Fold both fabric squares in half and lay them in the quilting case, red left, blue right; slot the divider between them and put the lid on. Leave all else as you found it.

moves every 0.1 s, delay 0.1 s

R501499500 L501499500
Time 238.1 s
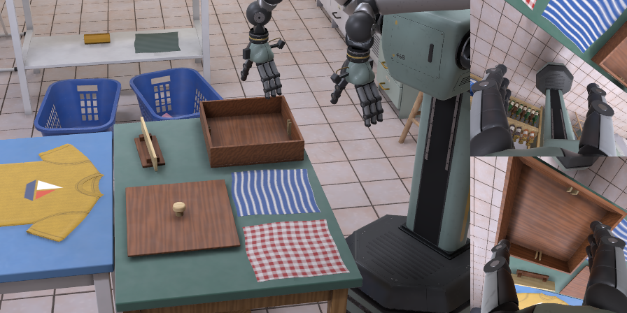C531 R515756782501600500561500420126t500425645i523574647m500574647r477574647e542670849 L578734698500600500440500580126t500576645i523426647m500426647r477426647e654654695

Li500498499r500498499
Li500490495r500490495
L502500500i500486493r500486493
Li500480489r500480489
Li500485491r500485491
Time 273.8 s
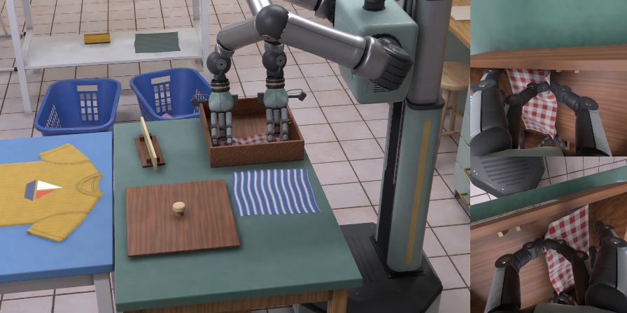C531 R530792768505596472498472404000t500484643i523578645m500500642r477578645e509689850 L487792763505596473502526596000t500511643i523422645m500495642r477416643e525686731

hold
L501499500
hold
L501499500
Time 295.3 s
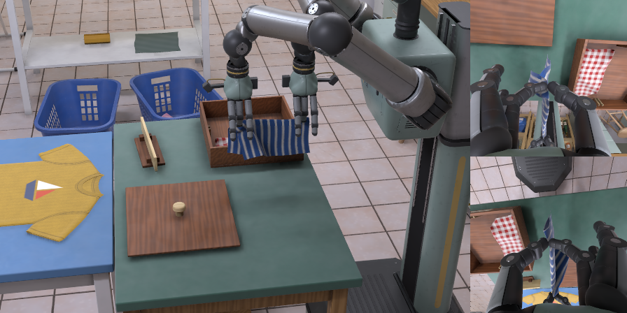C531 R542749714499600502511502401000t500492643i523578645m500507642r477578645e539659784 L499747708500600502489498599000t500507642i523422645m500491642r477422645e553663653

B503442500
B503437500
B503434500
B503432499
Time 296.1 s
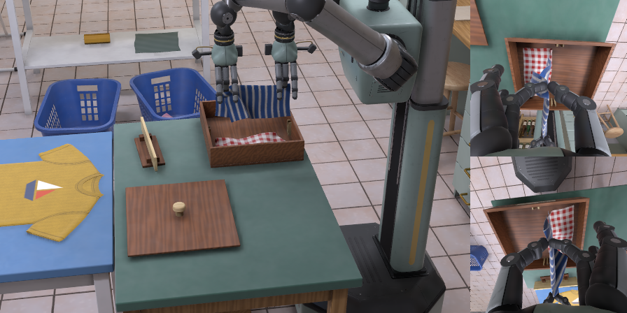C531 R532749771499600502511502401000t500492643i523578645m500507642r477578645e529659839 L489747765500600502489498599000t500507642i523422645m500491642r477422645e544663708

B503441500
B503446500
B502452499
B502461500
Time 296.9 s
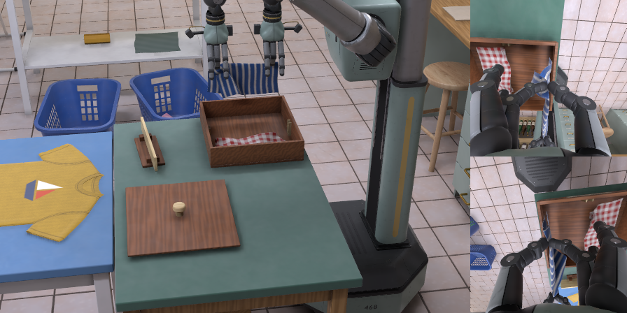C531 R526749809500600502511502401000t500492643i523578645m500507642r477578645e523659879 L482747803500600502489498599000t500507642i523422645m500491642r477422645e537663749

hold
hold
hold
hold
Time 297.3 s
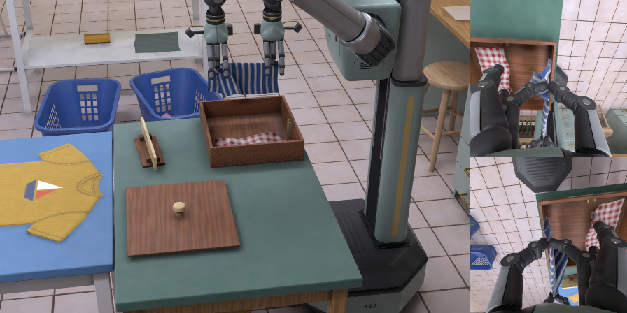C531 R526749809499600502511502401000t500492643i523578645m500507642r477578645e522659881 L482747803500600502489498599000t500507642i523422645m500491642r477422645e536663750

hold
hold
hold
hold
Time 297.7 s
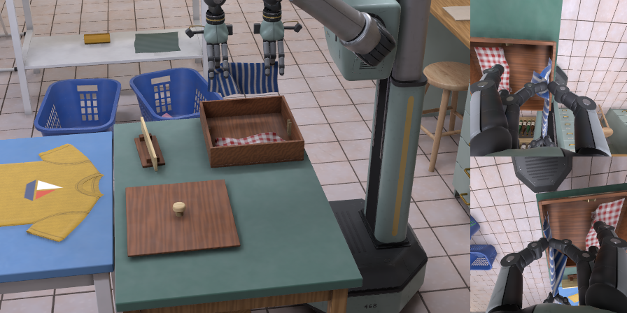C531 R526749809499600502511502401000t500492643i523578645m500507642r477578645e522659881 L482747804500600502489498599000t500507642i523422645m500491642r477422645e536663750

hold
hold
hold
hold
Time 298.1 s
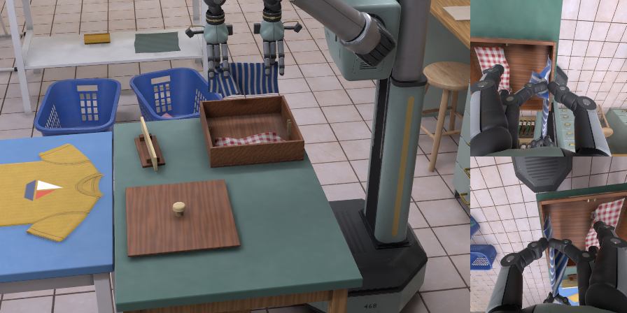C531 R526749809499600502511502401000t500492643i523578645m500507642r477578645e522659881 L482747804500600502489498599000t500507642i523422645m500491642r477422645e536663750

hold
hold
hold
hold
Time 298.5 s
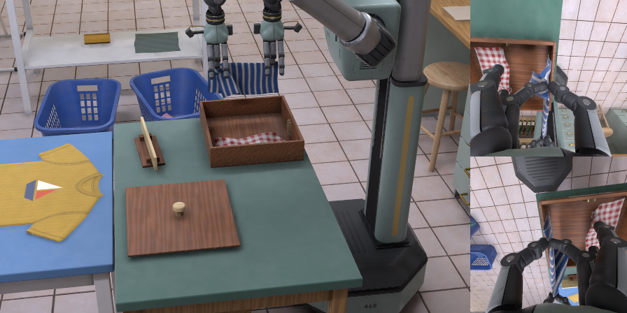C531 R526749809499600502511502401000t500492643i523578645m500507642r477578645e522659881 L482747804500600502489498599000t500507642i523422645m500491642r477422645e536663750

hold
hold
hold
R500511501 L500511501
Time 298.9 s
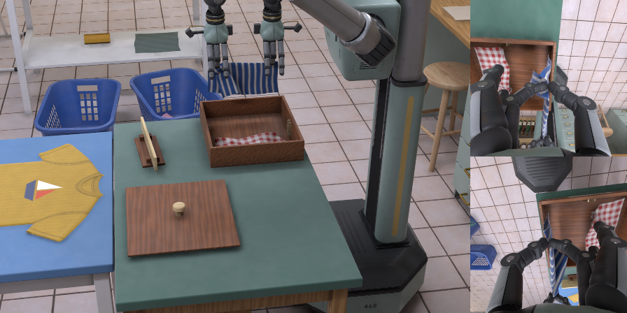C531 R526749809499600502511502401000t500492643i523578645m500507642r477578645e522659881 L482747804500600502489498599000t500507642i523422645m500491642r477422645e536663750

R499523502 L499525502
R498533503 L498537502
R498538502 L499542502
R500538498 L501540498
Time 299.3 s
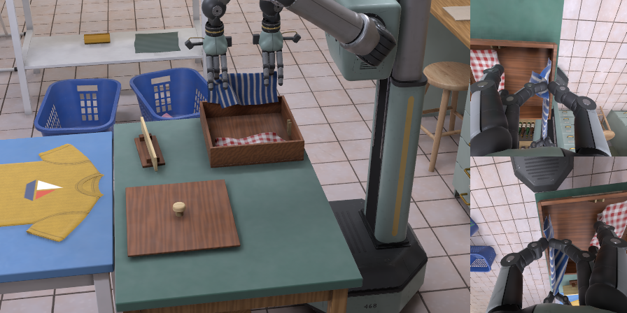C531 R525760810500600502511502401000t500492643i523578645m500507642r477578645e518664880 L481760804500600502489498599000t500507642i523422645m500491642r477422645e532668750

R502535493e490518484 L503536493
R504530486e494515479 L504529487
R505524480 L505523481
R505522477 L505521478
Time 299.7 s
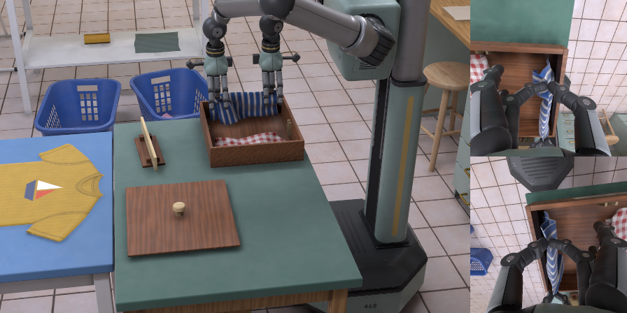C531 R525775806500600502511502401000t500492643i523578645m500507642r477578645e514672872 L482774800500600502489498599000t500507642i523422645m500491642r477422645e528676746

R504522477 L504520478
R504519479 L504518480
R504517481 L504516482
R504516481 L504515482
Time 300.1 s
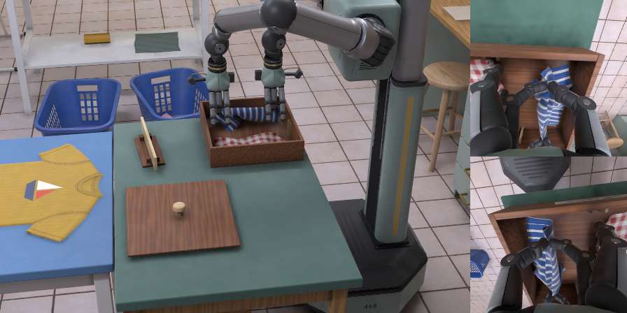C531 R527784796500600502511502401000t500492643i523578645m500507642r477578645e513678860 L483783791500600503489497599000t500507642i523422645m500491642r477422645e529681739

R504515481 L504514482
R504514483 L503512484
R503511486 L503510487
R502506492 L503506493
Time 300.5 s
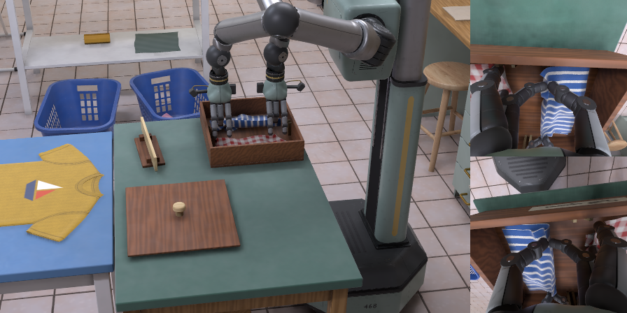C531 R528791787499600502511503401000t500492643i523578645m500507642r477578645e514684851 L484790783500600503489497599000t500507642i523422645m500491642r477422645e530684733

hold
hold
R501499502
hold
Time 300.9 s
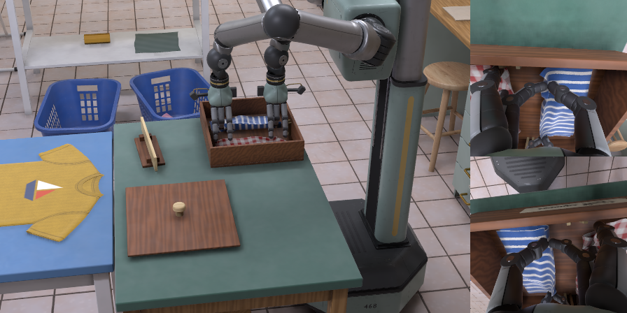C531 R528792786499600502511502401000t500492643i523578645m500507642r477578645e515686849 L485791782500600502489498599000t500507642i523422645m500491642r477422645e530685731

R501500500 L500499500t500475485
R501499498t500517490i500506497m500477487r500506497 L501498498t500484491i500493497m500524488r500494497
R502498497t500499499i500514492m500497500r500514492 L502498496t500502499i500484491m500504499r500486492
R502497496t500486502i500519489m500514505r500518490 L502497495t500516502i500484491m500488504r500481489e502497499
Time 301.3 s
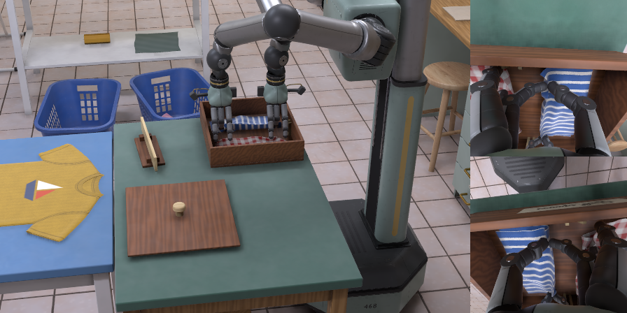C531 R528792785499600502511502401000t500491643i523581643m500507642r477581644e515686849 L485791781500600503489498599000t500508642i523419644m500491642r477419644e530685731

R502498495t500483502i500515490m500517505r500516489 L501497495t500518503i500487491m500485505r500485490
R501498496t500485502i500511492m500517504r500513490 L501498495i500488491r500489492
R501498496t500492501i500507494m500507501e503497496 L502498495t500508501r500493494
R502498496t500497500i500505496 L502498496t500503500m500498500r500495496
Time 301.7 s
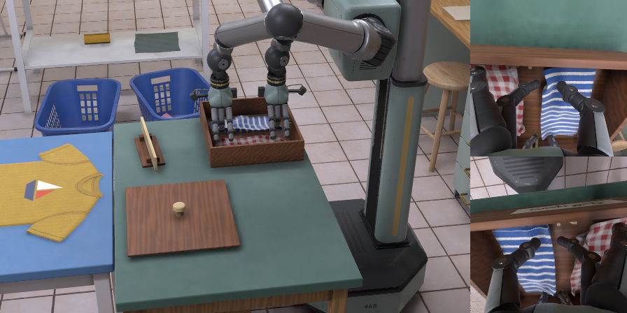C531 R529791783499600502511502401029t500476645i523599632m500523647r477600631e516686847 L485790778500600503489497599028t500524645i523401632m500478647r477401632e532684730

R502496496 L502496496
R502490498 L501489498
R501481500 L501481500
R501474502499499500500 L501474501499499500500
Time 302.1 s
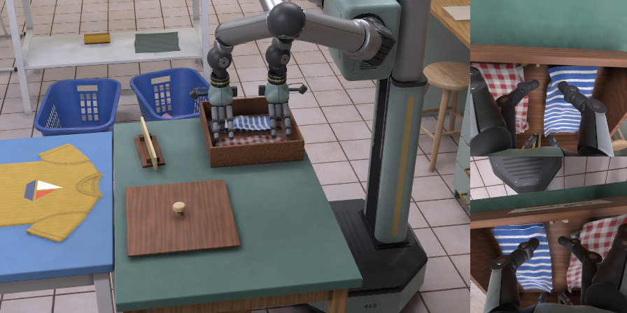C531 R529788781499600502511502401031t500475645i523603629m500523647r477602629e518684845 L485787776500600503489497599031t500525645i523397629m500477647r477397629e533682728

R501470502 L501469502
R501467502499499500500 L501465502499499500500
R501465501499498499500 L501465501498498500500
R500471501e507483508 L500471501
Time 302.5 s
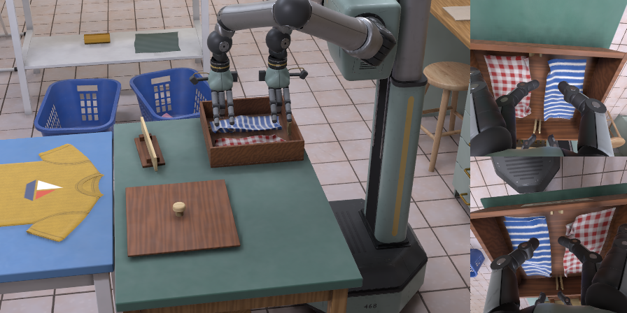C531 R529775781500600500513500401031t500475644i523603629m500523647r477602629e519677849 L485773776499600501487499599031t500525645i523397629m500477647r477397629e537676728

R500481501499499500500 L500481501499499499500
R501490501 L500490501
L500496501
L501499501
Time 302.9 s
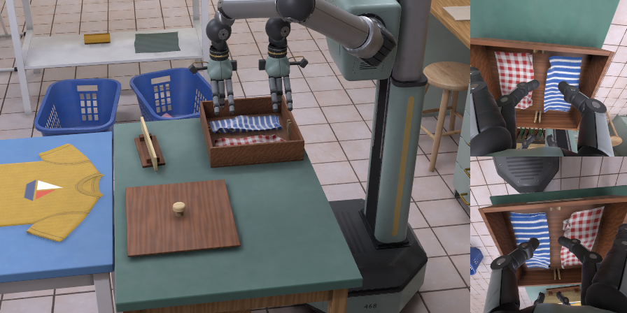C531 R529768781500600499515499401031t500475644i523603629m500523647r477602629e521672852 L485766777500600500486500599031t500525645i523397629m500477647r477397629e539672730

hold
hold
Lt500507503i500504503m500493502r500504503
Lt500523505i500512509m500477504r500513510
Lt500536504i500519513m500465503r500522515
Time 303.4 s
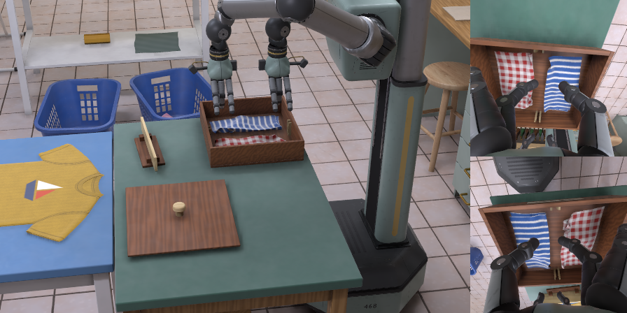C531 R529768781500600499515499401031t500475644i523603629m500523647r477602629e521672852 L485766777500600500486500599038t500528646i523400632m500473648r477400631e539672730

Lt500541499i500523514m500458498r500524514
Lt500530496i500518509m500470496
Lt500520495
Lt500511496
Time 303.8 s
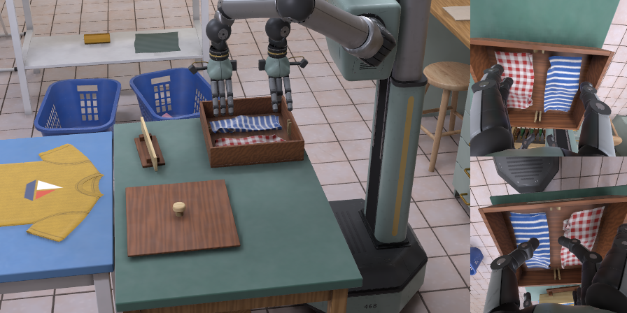C531 R529768781500600499515499401031t500475644i523603629m500523647r477602629e521672852 L485766777500600500486500599121t500568648i523424646m500429648r477424646e539672730

Lm500498499
Lt500503499
Rt500493503i500496503m500507502r500496503
Rt500476506i500487510m500523505r500487510
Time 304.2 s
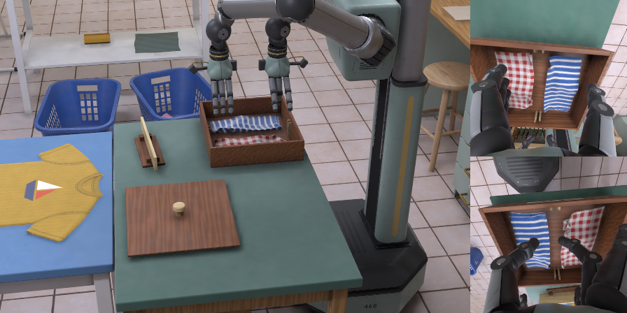C531 R529768781500600499515499401031t500475645i523603629m500524647r477602629e521672852 L485766777500600500486500599126t500576645i523426647m500426647r477425647e539672730

Rt500464504i500478515m500535503r500478515
Rt500459499i500476514m500542498r500477514
Rt500470496m500530495r500483509
Rt500481495
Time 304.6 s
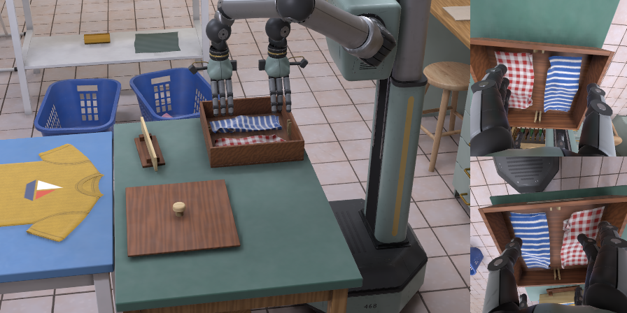C531 R529768781500600499515499401108t500438650i523580644m500564650r477580644e521672852 L485766777500600500486500599126t500576645i523426647m500426647r477425647e539672730

Rt500490496
hold
hold
B500501500
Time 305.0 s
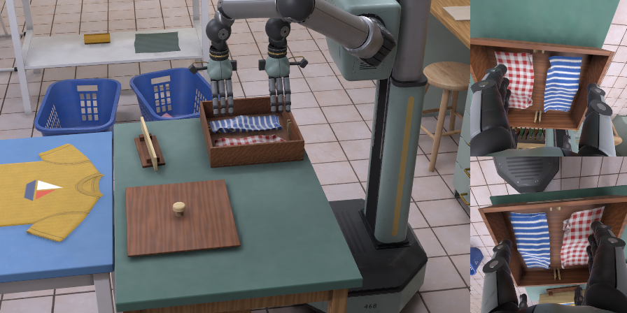C531 R529768781500600499515499401126t500426645i523575646m500574647r477575647e521672852 L485766777500600500486500599126t500576645i523426647m500426647r477425647e539672730

B501503500
B501504500
B502506500
B502507500
